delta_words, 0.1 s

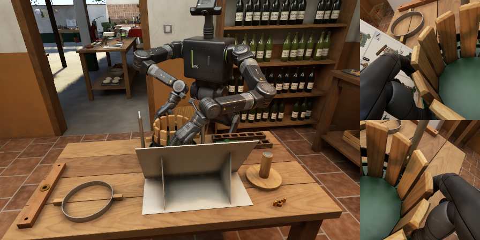R -86 541 985, 7 98 -20, -96 2 -27, 57, tips 9 11 124, 22 85 125, 6 82 125, -10 41 63, -21 40 57. L -5 539 805, -11 97 22, 86 -2 51, 58, tips 10 -11 124, 21 -87 125, 6 -81 125, -10 -41 62, -21 -40 56. Base. Camera 664, -1 45 89, 100 2 0

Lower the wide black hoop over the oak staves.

R right 2 down 17 near 3 tipnear 1 close 15t506504500i501495500m500500500r500500498l500500500 L left 3 down 19 away 5 tipaway 0 close 17t505492500i502506500m500503500r500500497l500499498 B500500500
